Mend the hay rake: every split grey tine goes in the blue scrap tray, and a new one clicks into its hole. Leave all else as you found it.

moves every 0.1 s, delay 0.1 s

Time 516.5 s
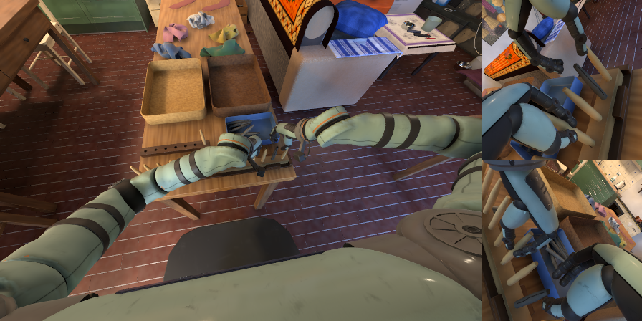C562 R536615324500600500440500580025t513520604i520558605m505559605e620559287 L515624320509600504455508411002t512470604i521457605m504453605e433601273

R499527498 L499509499
R499520498 L499506498
R499512499500500500500 L499503498
R499506499 L499498499
L499494499t501488496m500508496
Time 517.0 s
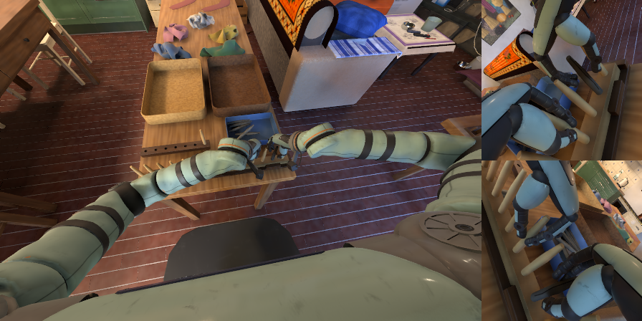C562 R535626324500600500439500580025t513520604i520558605m505559605e619566286 L515627320509600504455508411002t513470603i521458605m504452605e432602273

hold
hold
Lt502487496m500509496
hold
L500497499
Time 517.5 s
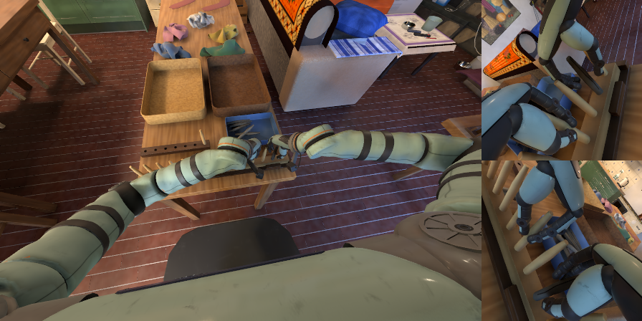C562 R535627323500600500439500580025t513520604i520558605m505559605e619566286 L515626320509600504455508411002t513469604i521458605m504452605e432602273

Rt500502500i500497500m500498500 Lt502485494i497508497m500511494
Rt500504500i500495500m500496500 Lt502483493i497509496m500512493
Ri500495500m500496500 Lt502482493i496510496
Rt500504500i500495500m500496500 Lm501512493
Rt500503500i500495500m500496500 Li497508497m501513493
